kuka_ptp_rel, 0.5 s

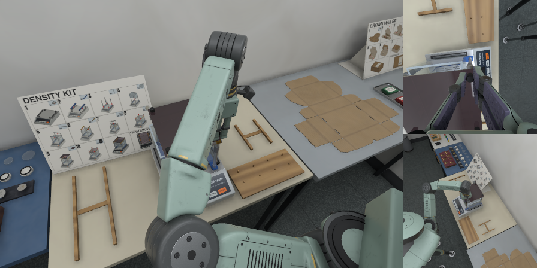R joints -40 114 60 104 57 110 55, 597 -131 1086, 0 0 -100, -75 66 0, 12. Torso joints 605. Base. Camera 425 235 1542, 34 -55 -76, -84 -54 1

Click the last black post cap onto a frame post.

PTP_REL {A1 -0.09, A2 -0.06, A3 -0.11, A4 0.13, A5 0.08, A6 -0.12, A7 0.02}
GRIP(26.4)
